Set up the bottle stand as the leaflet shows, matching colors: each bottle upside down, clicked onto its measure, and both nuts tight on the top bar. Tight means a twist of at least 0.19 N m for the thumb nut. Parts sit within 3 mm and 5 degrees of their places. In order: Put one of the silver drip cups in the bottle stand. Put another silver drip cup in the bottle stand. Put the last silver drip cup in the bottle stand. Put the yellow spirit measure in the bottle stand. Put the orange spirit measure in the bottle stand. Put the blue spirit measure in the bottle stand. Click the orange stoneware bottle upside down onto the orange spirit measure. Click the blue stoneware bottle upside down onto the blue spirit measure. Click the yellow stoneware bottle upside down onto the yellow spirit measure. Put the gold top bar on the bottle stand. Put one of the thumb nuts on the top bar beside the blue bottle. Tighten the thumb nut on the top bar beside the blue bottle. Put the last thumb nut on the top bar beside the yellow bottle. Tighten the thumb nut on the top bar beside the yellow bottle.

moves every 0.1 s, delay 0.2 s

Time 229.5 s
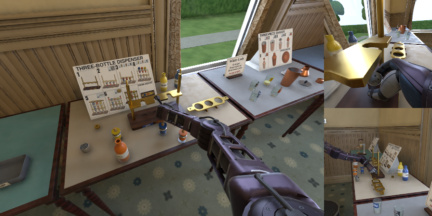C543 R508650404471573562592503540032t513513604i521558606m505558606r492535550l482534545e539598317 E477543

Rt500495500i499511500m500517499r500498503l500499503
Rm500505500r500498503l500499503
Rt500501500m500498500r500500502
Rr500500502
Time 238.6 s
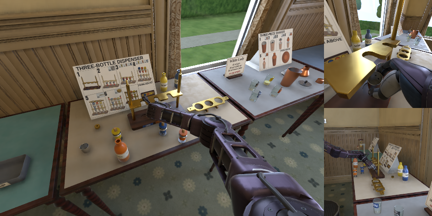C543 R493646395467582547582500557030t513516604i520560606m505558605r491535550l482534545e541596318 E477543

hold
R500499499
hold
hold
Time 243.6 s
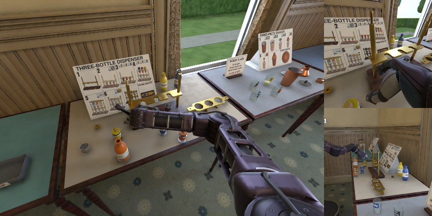C543 R458627362440578519539508592056t512505604i520574606m505573605r492533556l483532550e542593319 E477543

R449508472503495503500e460509492
R451514469503496503500e459513487
R454520467504497502500e460516483
R461528468504499502500e464519479
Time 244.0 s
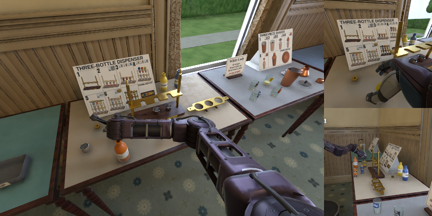C543 R437629352436575516531507595056t512505604i520574606m505573605r492533556l483532550e526596318 E477543

R467533471504500502500e468519477
R478532481
R488527491
R496516497
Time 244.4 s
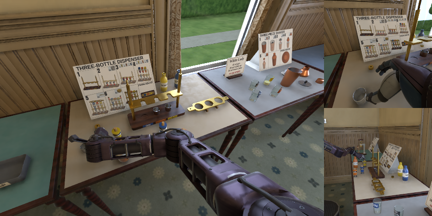C543 R421639340433572518528503596056t512505604i520574606m505573605r492533556l483532550e511603310 E477543

R499506499
hold
hold
hold
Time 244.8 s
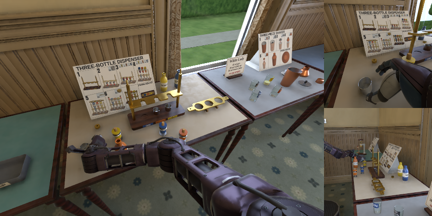C543 R418647337433572518528502596056t512505604i520574606m505573605r492533556l483532550e507606306 E477543

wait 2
R492508502
R484516504
R481520504
R484517503
R490510502
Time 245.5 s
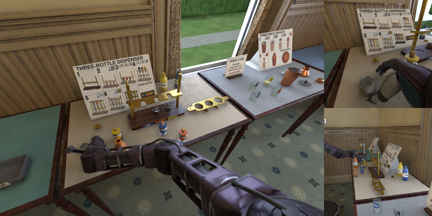C543 R415650339433572518528502596056t512505604i520574606m505573605r492533556l483532550e503606304 E477543

hold
hold
hold
Rt500505500i500496500m500495500
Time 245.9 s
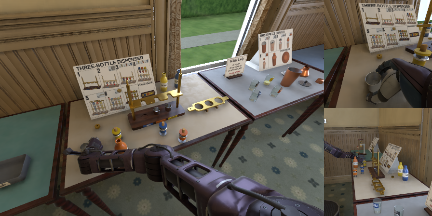C543 R411655340433572518528502596056t512505604i520574606m505573605r492533556l483532550e498607300 E477543

hold
Rt500505500i500496500m500495500
Rt500505500i500496500m500495500
Rt500504500i500496500m500495500
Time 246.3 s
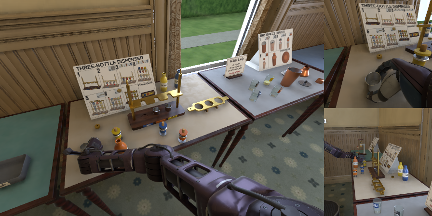C543 R411655340433572518528502596048t513509604i520570606m505569605r492533556l483532550e498607300 E477543

Rt500504500i500495500m500495500
Rt500504500i500495500m500495500
Rt500504500i500494500m500495500
Rt500504500i500494500m500495500
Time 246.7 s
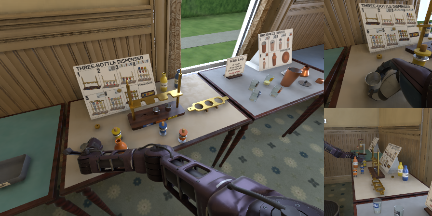C543 R411655340433572518528502596038t513513605i520565606m505563605r492533556l483532550e498607300 E477543

Rt500504500i500494500m500495500
Rt500499500i500499500m500495500
Rt500503499i500497499m500500499
Rt500508499i499496499m500499499r500501498l500501499
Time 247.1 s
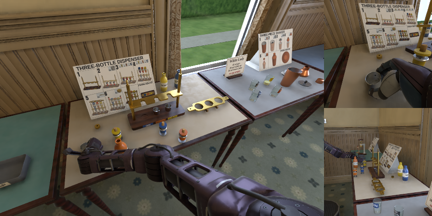C543 R411655340433572518528502596031t513516605i520560606m505558605r492533556l483532550e498607300 E477543

Rr500500497l500500498
Rl500500498
Rt501506499i500496499m500498500r500500498l500500498
Rr500500498l500500498
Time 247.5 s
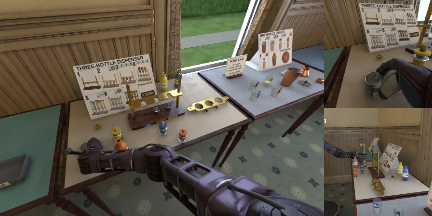C543 R411655340433572518528502596030t512517605i520560606m505558605r492534553l482533548e498607300 E477543

Rr500500498
hold
hold
Rr500501499l500501499
hold
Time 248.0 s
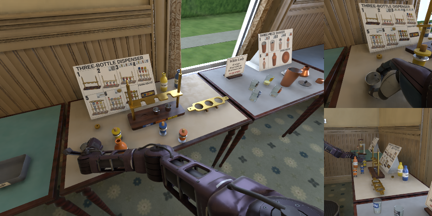C543 R411655340433572518528502596030t512516604i520560605m505558605r492533551l482533546e498607300 E477543

R499500500
hold
hold
hold
R500493499
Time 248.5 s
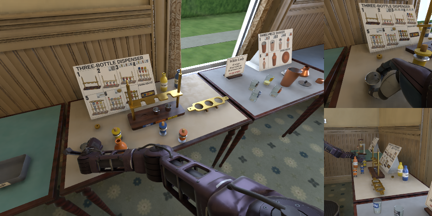C543 R410655340433572518528502596030t513516604i520560605m505558605r492534550l482534545e497606300 E477543

R500486499
R500483499e504493509
R500486499
R500491500
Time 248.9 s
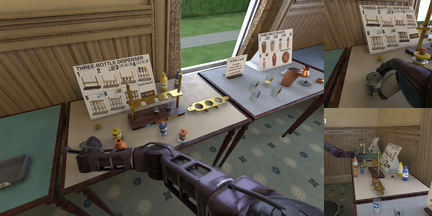C543 R410651340433572518528502596030t513516604i520560605m505558605r492534550l482534545e498606301 E477543

hold
R500499499
hold
hold
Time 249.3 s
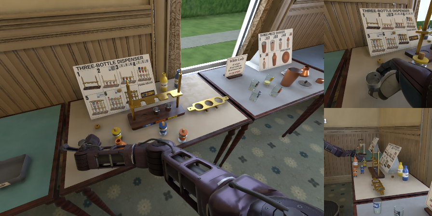C543 R410648340433572518528502596030t513516604i520560605m505558605r492534550l482534545e499604303 E477543

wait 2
R508488504497499504500
R517476510493499507500
R528466515490500509500
R533463516489501510500e543490525
R538463517489502510500e547488523
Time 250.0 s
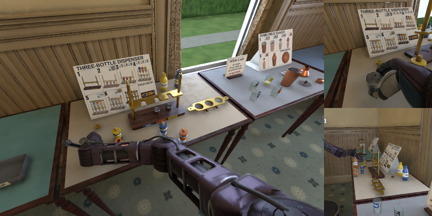C543 R414644342430570515528507596030t513516604i520559605m505558605r492534550l482534545e505604306 E477543

R541466517489503509500e547488519
R545473515491504507500e547491513
R550480514492506504500e548492509
R552492513495508501500e545495504
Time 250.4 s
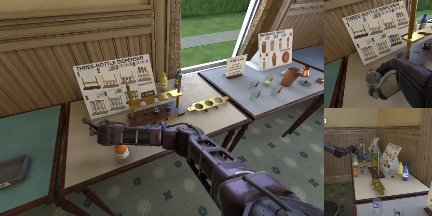C543 R427630348421561507528525593030t513517604i520559605m505558605r492534550l482534545e522600315 E477543

R552502514498510498500e540498500
R549511517501511494500e532500497
R546516521503512492500e524500496
R541520526505513490500e515501497
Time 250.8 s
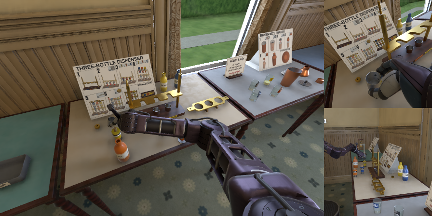C543 R448626354421560511537533587029t513517604i520559605m505558605r492534550l482534545e540598317 E477543

R537523530506513489500e507502498
R532523535506514489500
R528523539506514489500
R521523541507512489500
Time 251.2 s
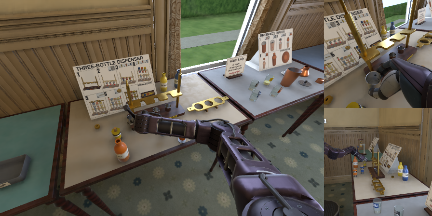C543 R465634365432568527555522581029t513517604i520559605m505558605r492534550l482534545e547598316 E477543

R516523541507511490500
R507519535505508493500
R499514527503505496500
R496507515
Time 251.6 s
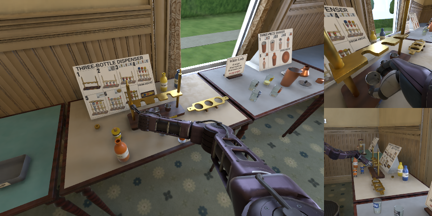C543 R475644382448574544570507571029t513517604i520559605m505558605r492534550l482534545e540600316 E477543

hold
R499499499500500500500
hold
hold
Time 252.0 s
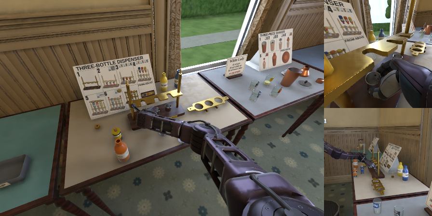C543 R475648390453574547573503568029t513517604i520559605m505558605r492534550l482534545e533601316 E477543

hold
hold
R499499499
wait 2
R498501498499500499500
R497504497499500498500e496497501
R498506497499500498500
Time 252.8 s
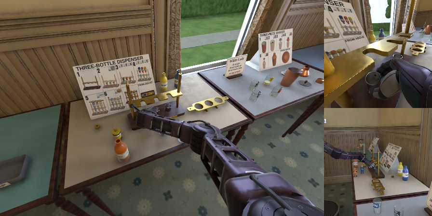C543 R475648390453574547573503568029t513517604i520559605m505558605r492534550l482534545e533600316 E477543

R499506498
R500504498
hold
hold
